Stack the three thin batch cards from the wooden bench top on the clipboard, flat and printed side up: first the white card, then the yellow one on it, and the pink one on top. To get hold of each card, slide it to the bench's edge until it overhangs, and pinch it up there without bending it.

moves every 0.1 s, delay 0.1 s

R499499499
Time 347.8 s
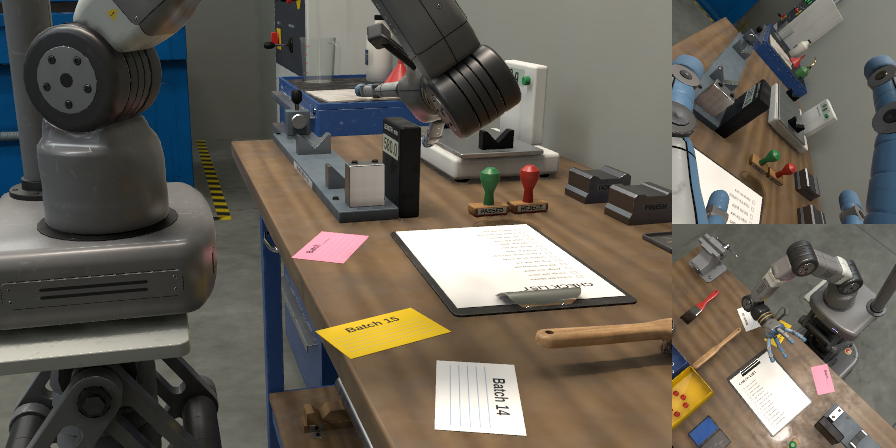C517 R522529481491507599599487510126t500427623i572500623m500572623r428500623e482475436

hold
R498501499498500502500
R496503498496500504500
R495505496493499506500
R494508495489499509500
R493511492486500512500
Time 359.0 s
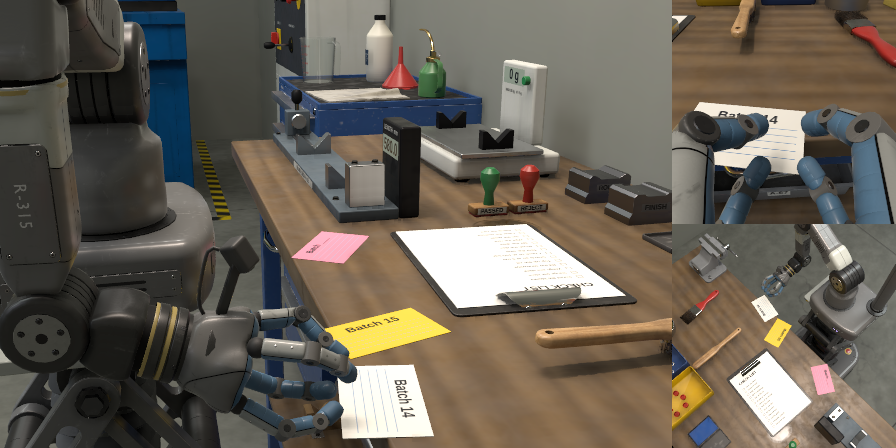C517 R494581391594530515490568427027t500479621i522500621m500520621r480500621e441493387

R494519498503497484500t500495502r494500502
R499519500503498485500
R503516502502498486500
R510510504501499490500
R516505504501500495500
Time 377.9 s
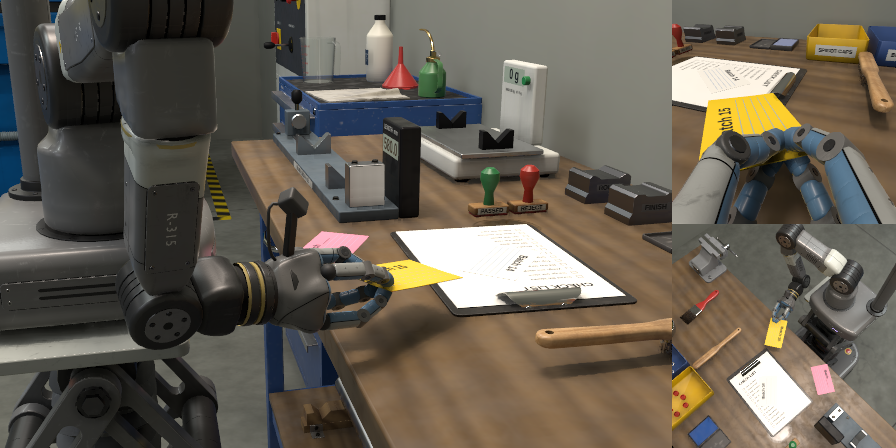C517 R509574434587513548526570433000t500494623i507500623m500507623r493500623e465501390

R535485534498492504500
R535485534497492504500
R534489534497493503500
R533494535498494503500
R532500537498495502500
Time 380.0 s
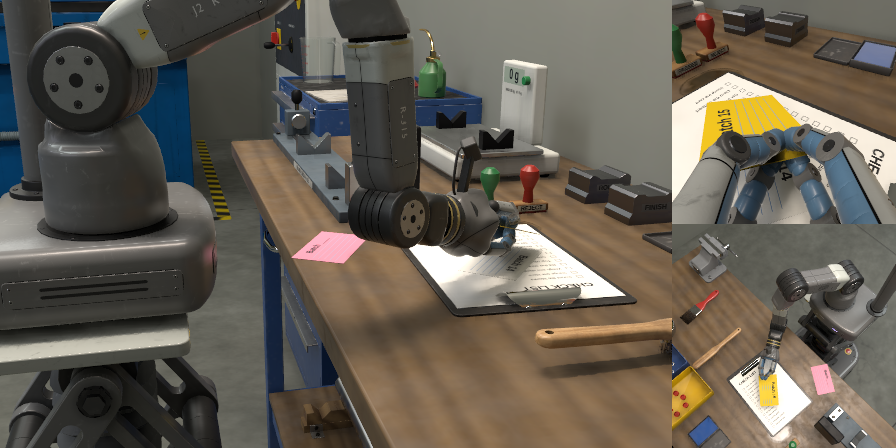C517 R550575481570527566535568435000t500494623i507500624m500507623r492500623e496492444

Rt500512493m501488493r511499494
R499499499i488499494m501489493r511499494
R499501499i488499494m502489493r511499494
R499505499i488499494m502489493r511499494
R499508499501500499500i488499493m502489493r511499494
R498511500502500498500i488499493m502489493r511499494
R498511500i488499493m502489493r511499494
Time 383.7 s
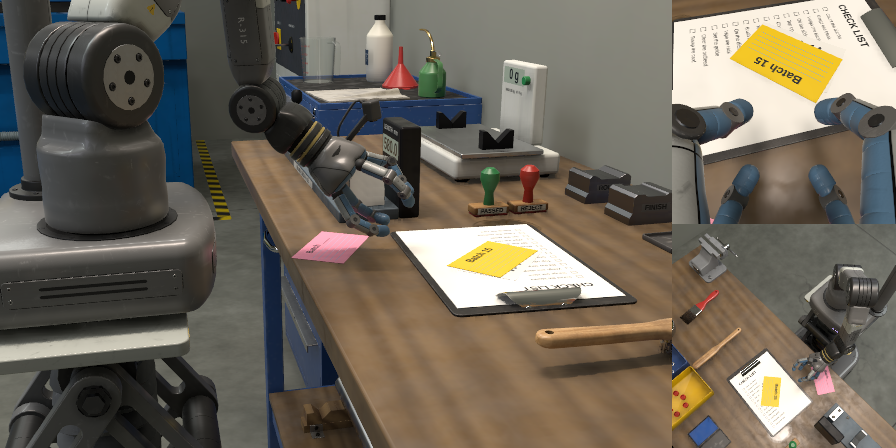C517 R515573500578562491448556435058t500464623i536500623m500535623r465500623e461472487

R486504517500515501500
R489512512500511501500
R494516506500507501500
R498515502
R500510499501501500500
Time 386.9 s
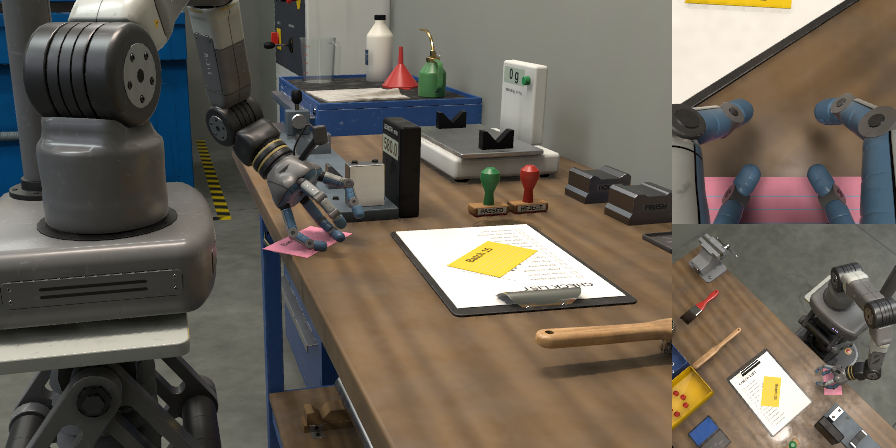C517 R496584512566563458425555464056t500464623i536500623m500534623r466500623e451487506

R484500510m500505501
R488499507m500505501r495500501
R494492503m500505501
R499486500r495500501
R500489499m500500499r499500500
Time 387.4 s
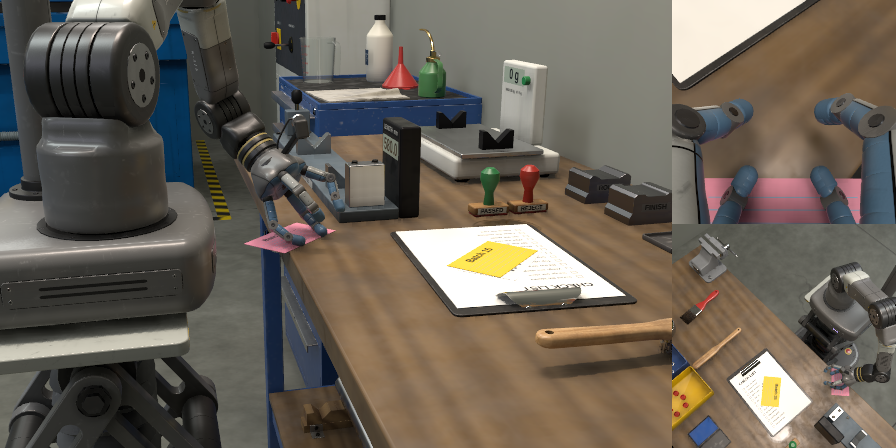C517 R490582516564563456423555467061t500464623i536500623m500538624r462500624e447488507

Rm500498499r502500499
Rm500497499r503500499
R500499499
R498499499500500499500t500506500i494500500m500494500r506500500
R490498499499497497500t500502500i498500500m500498500r502500500
R480498500497493494500t500505499i492500499m500493499r508500499
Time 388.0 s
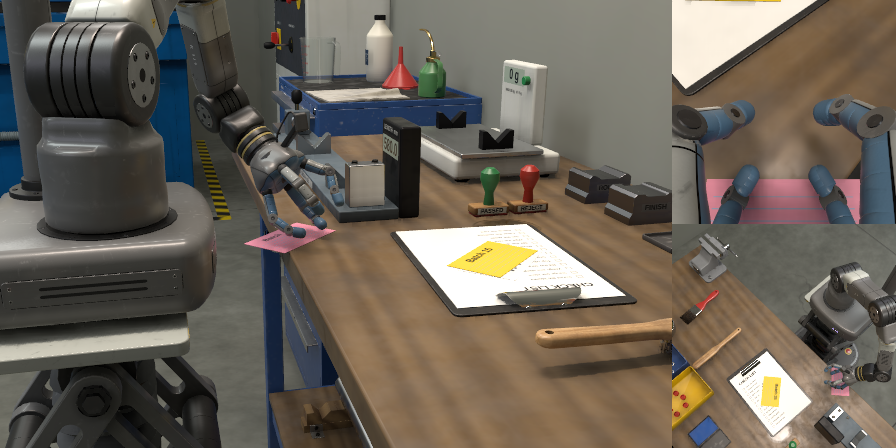C517 R490581516564562456424555467054t500467623i533500623m500534623r466500623e447486506

R469498500495490491500t500505500i495500500m500495500r505500500
R462499501494488489500r505500500
R460498500494487488500t500504500i496500500m500496500r504500500
R462498500494487488500t500501500i498500500m500498500
R465501499495488488500t500505499i492500498m500493498r508500498
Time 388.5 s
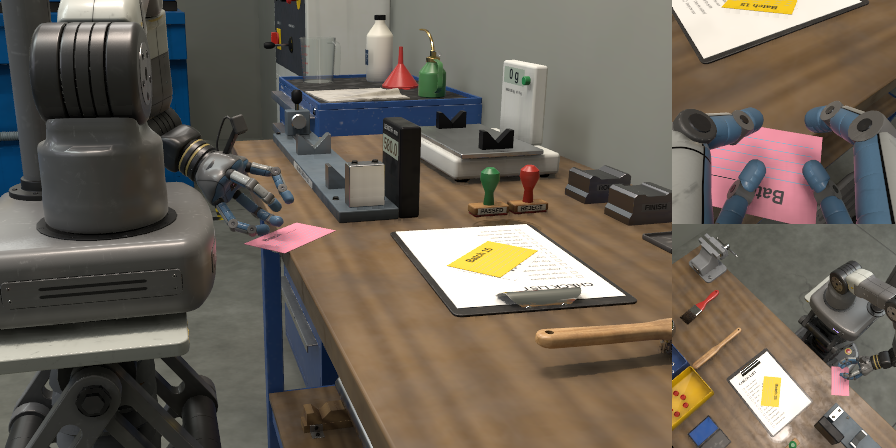C517 R472580517583545466444564447042t500473623i527500623m500528623r473500623e430490510

R470505499496489487500t500501500i498500500m500498500r502500500
R480511499496490486500t500505498i494500498m500494498r506500498
R490516498496492484500t500499500i503500501m500501501r497500501
R495519498496492484500t500499501i503500501r497500501
R498519498497493484500
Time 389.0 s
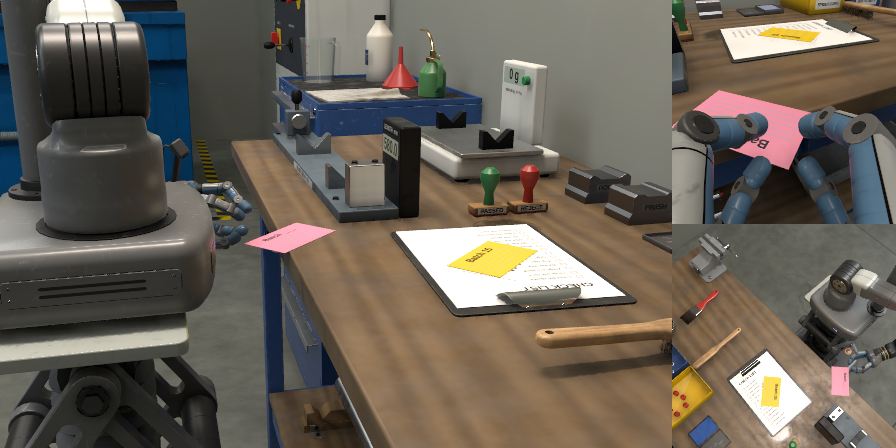C517 R461585517596518480474570433034t500476622i523500622m500524622r477500622e413506512

R506515499498495487500
R513511499498497490500
R514505500
R512501501
R507499500500500500500
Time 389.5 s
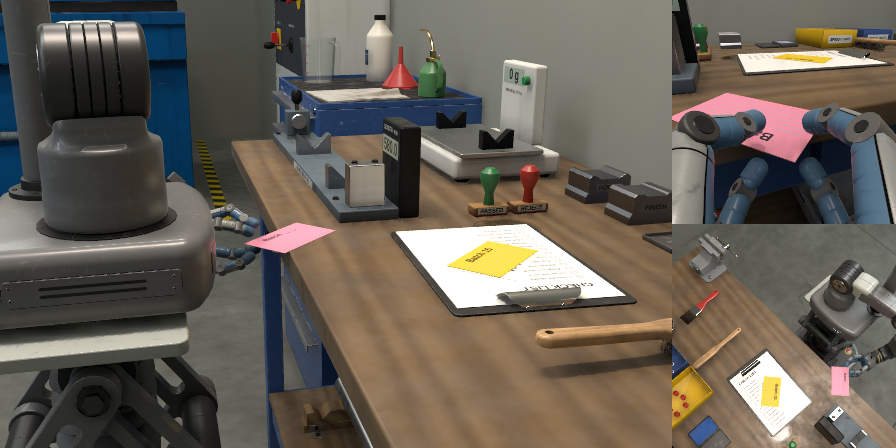C517 R465591518599499486491570430037t500474623i526500623m500525623r474500623e412523514

hold
hold
R500499499t500505500i496500500m500496500r505500500
hold
Rt500505500i495500500m500496500r505500500
Rt500505500i495500500m500496500r505500500
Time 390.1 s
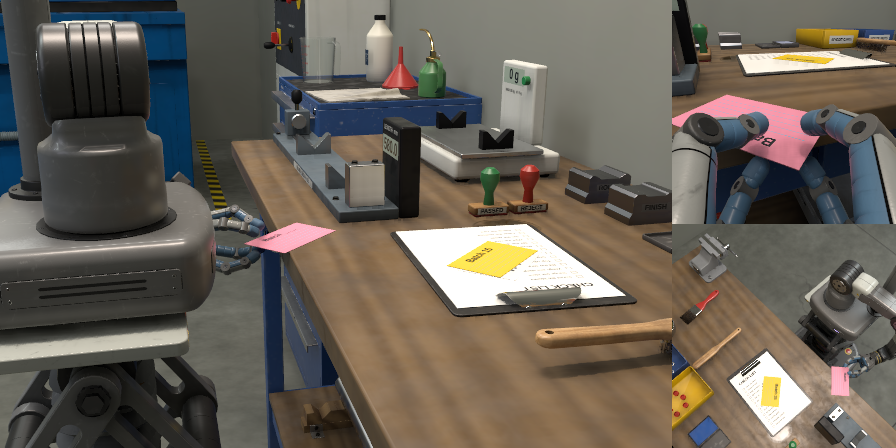C517 R467591518599499487491570430031t500478623i523500623m500523623r477500623e413523515

Rt500505500i495500500m500496500r505500500
Rt500505500i495500500m500496500r505500500
Rt500505500i495500500m500495500r505500500
Rt500505500i495500500m500495500r505500500
Rt500505500i495500500m500495500r505500500
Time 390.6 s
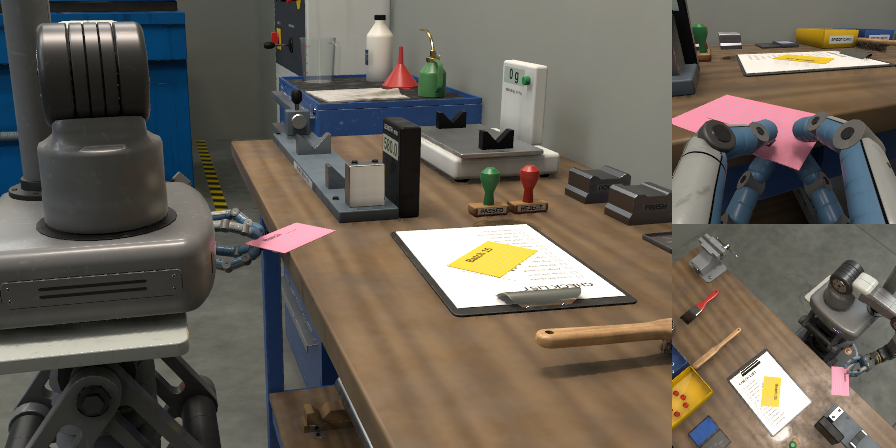C517 R467591518599499486491570430019t500485623i517500623m500517623r484500623e413523515

Rt500505500i495500500m500495500r505500500
Rt500505500i495500500m500495500r506500500
Rt500505500i495500500m500495500r506500500
Rt500505500i494500500m500495500r506500500
Rt500500499i494500499m500495499r501500499
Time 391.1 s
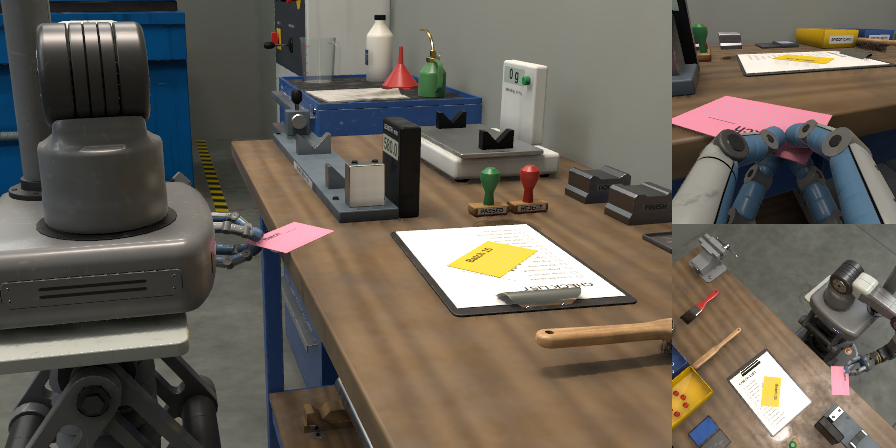C517 R467591518599499486491570430005t500492624i510500624m500511623r490500624e413523515

R500498499t500502499m500497499r503500498
R502494499501500501500t500507497i493500496m500494497r509500496
R505487498501500502500t500510495i489500493m500490494r514500493
R509478497501500504500t500512494i485500491m500486492r517500491
R515473496501500505500t500511493i486500491m500487492
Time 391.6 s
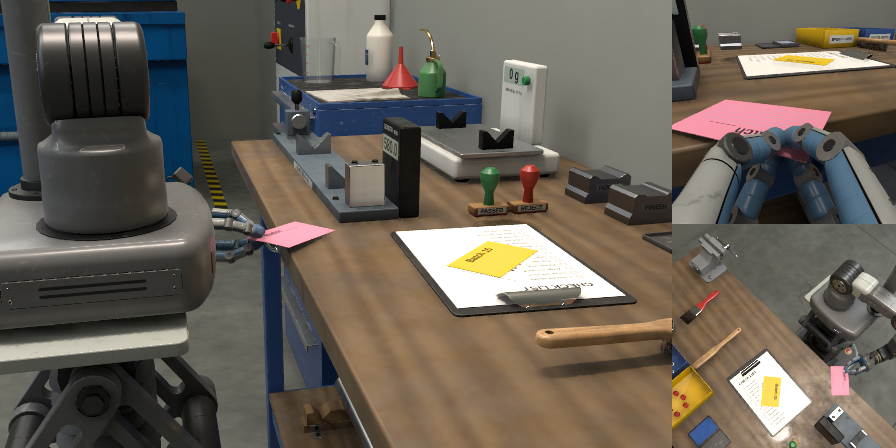C517 R468588518599501487490571430001t500493624i508500624m500508623r492500624e414520515

R526475494501500505500r515500491
R537479491501500505500m500488493
R545484489501500505500
R549487488500500506500
R551488488500500506500
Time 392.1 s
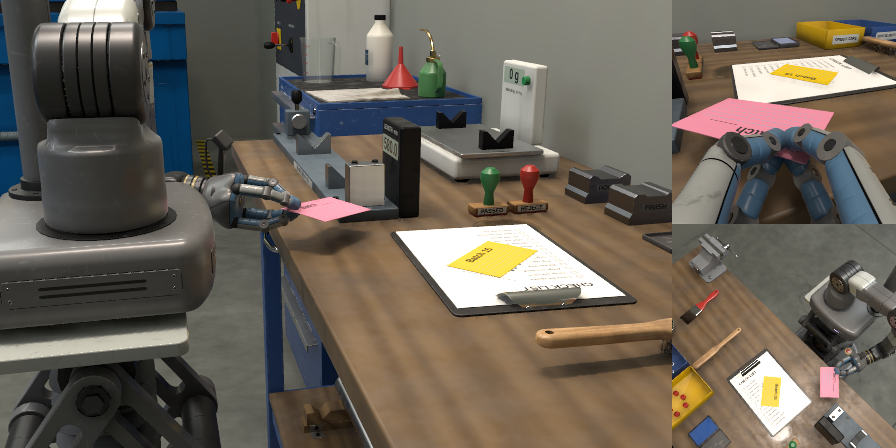C517 R483577514599511487483571431000t500494623i507500623m500507623r493500624e428503515

R552488487501500505500
R552489487501500505500
R551490486501500505500
R549492483501499504500
R547494478501499504500
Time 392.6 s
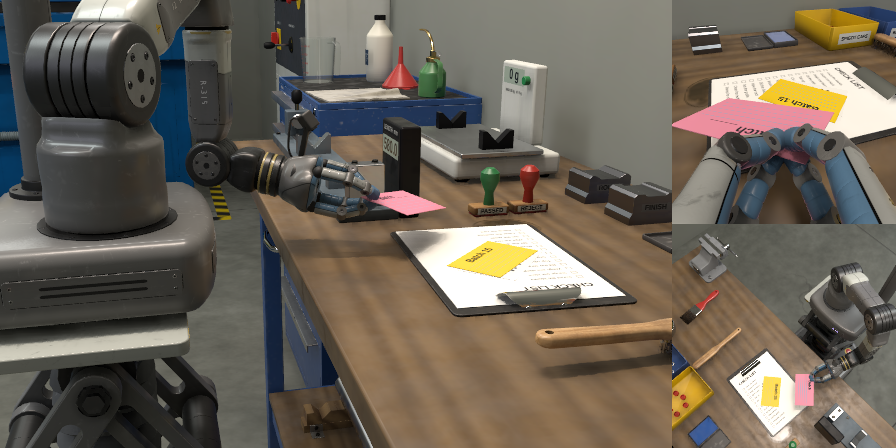C517 R511572508597521486475569432000t500494623i507500623m500507623r493500624e454491507

R544498472501499504500
R541501468501499503500
R536505468500499502500
R530507472500499502500i486499491r514499491
R520507480i486499491r514499491
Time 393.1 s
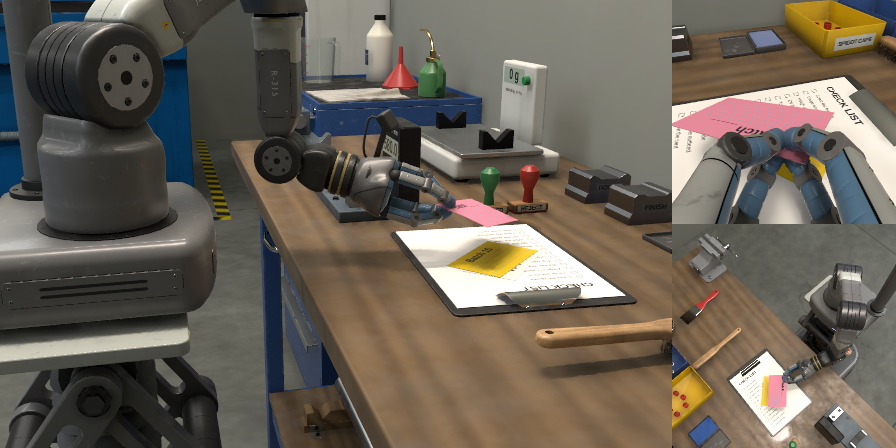C517 R535572494595528488472568432000t500494623i507500623m500507623r493500624e474488494

R511506488i486499492m500489494r514499492
R504503495i486499492r514499492
R501500497i486499492r514498492
Ri486499492r514498492
Ri486499491r514498491
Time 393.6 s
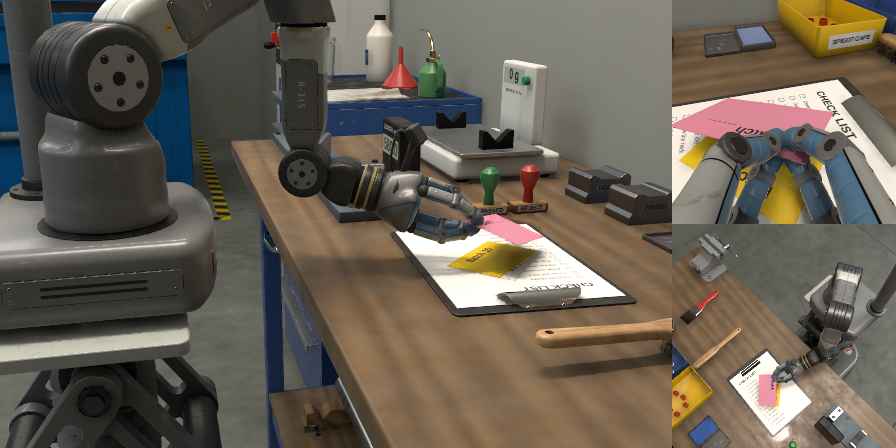C517 R541575488595529488471568432000t500494623i507500623m500507623r493500624e481491489

R499499499i486499491r514498491
R498502501500501500500i486499491r514498492
R496506502500502499500t500510494i486498491r514498492
R495509503500503498500i486498491r514498492
R496510504500503498500i486498491r514498492
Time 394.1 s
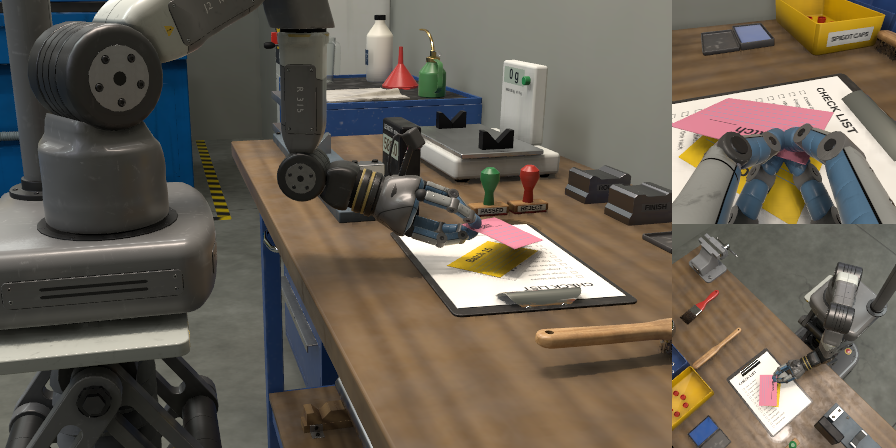C517 R540577489595528487471568433000t500494623i507500623m500507623r493500623e480492490

R496510503500503498500i486498491r514498492
R496508502500503498500i486498491r514498492
R497504501i486498491r514498492
Ri486498491r514498492
Ri486498491r514498492
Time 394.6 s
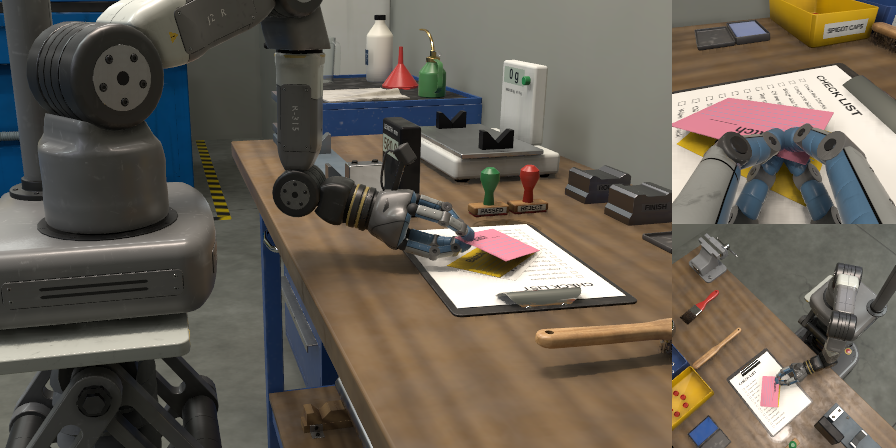C517 R539581491595525482469568434000t500494623i507500623m500507623r493500623e480499495

Ri486498491r514498492
Rt500508496i489498494m500492496r511498495
R499497499501500502500t500503498i496499498m500497498r504499498
R499496499501500506500t500499500i501500500m500501500r499500500
R499495498502500510500t500497500i503500500m500503500r497500500
R497495499503500514500t500495500i505500500m500505500r495500500
R490497501503500515500t500483499i517500499m500517500r483500499
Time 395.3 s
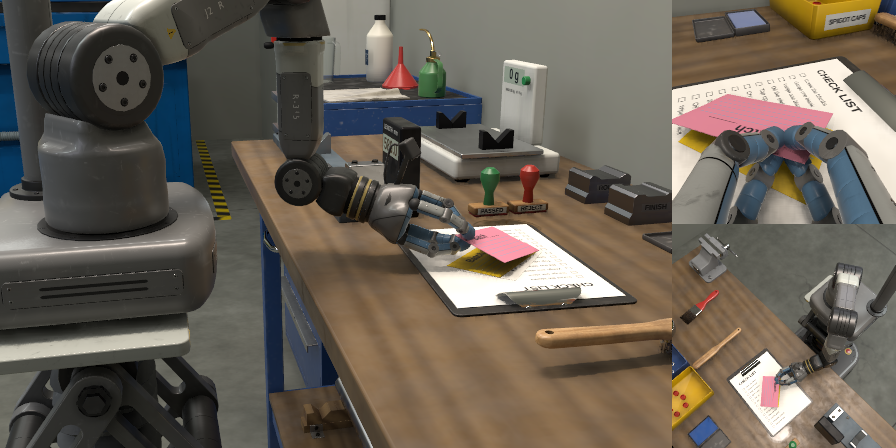C517 R539581491593533483464567435004t500492624i509500623m500509623r491500624e479494493

R481497502502500514500t500472498i528500499m500528499r472500498
R471494504502500512500t500478499i523500500m500522500r477500499
R465488505502500509500t500488500i514500500r486500500
R468476505501500507500
R477465503501501505500
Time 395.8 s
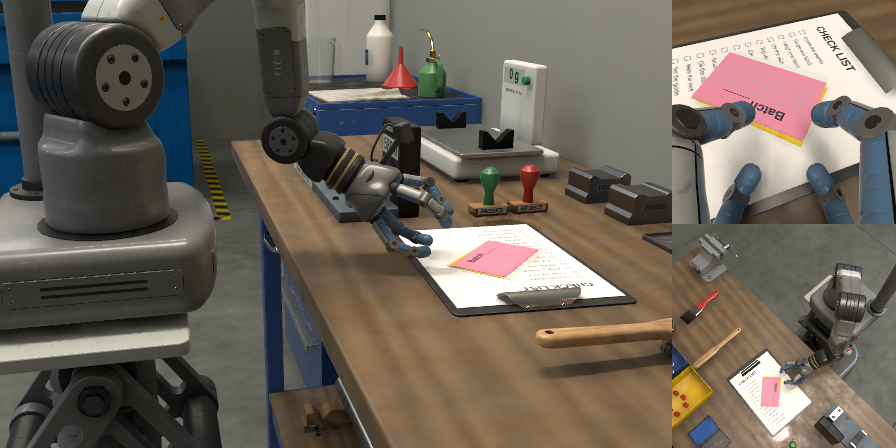C517 R527578493582555485449559437056t500465623i534500623m500534623r466500623e470480490

R487457501501501502500
R495454499
R499462498500500499500
R500475498
R500487499
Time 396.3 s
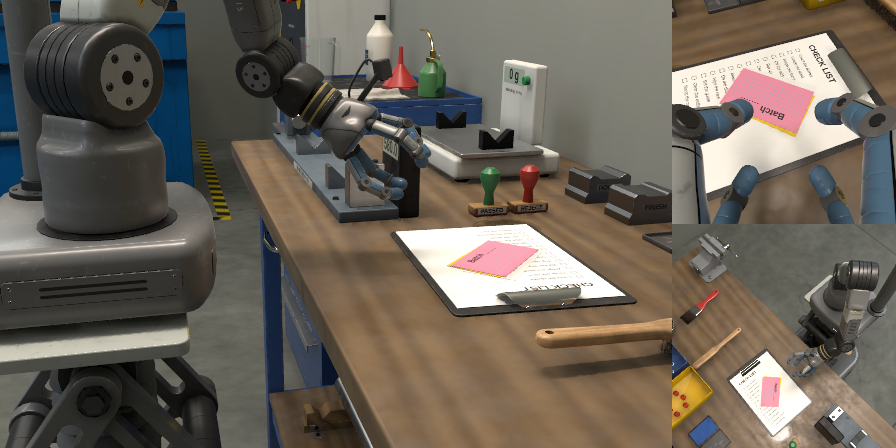C517 R520558494580558485447558438058t500464623i536500623m500536623r464500623e456464477

hold
R500498499
hold
hold
hold
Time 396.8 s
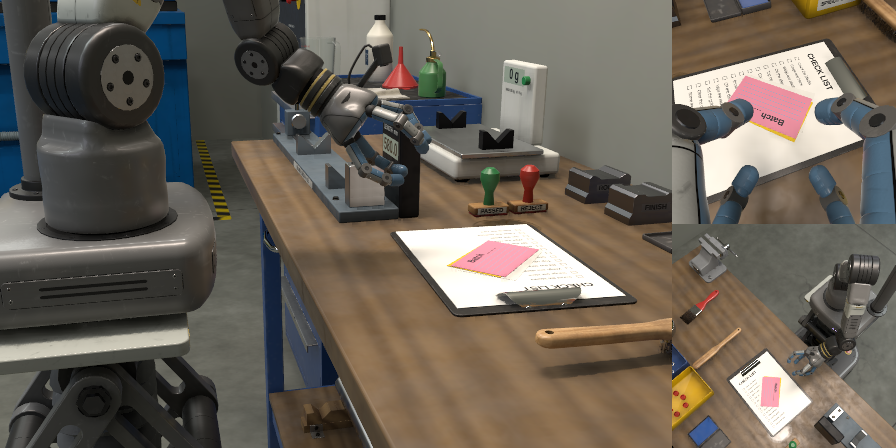C517 R521555494580558485447558438058t500464623i536500623m500536623r464500623e455462475

hold
hold
hold
hold
hold
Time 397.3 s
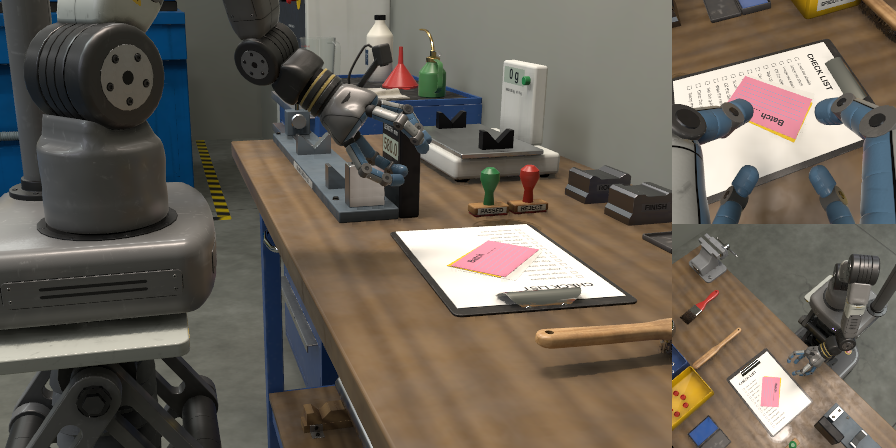C517 R521555494580558485447558438058t500464623i536500623m500536623r464500623e455462475

done
